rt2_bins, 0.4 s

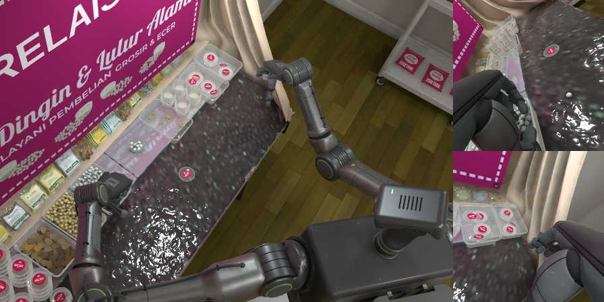R 787 41 963, -1 9 -100, 100 -5 -2, 114, tips 18 -13 147, 25 124 148, 5 125 149, -15 125 145, -33 123 122. L 477 597 833, 0 1 -100, -79 61 0, 12, tips 21 -35 128, 20 -78 130, 7 -52 88, -12 -48 78, -25 -46 71. Camera -241 645 2327, 48 -25 -84, -22 -96 16

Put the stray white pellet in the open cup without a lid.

0 128 128 128 128 128 128 0 128 128 128 128 128 128 128 128 128 128 128 128 128 128 128 130 105 116 129 128 103 230 128 128 128 128 128 128 128 128 128 128 128 128 128 128 128
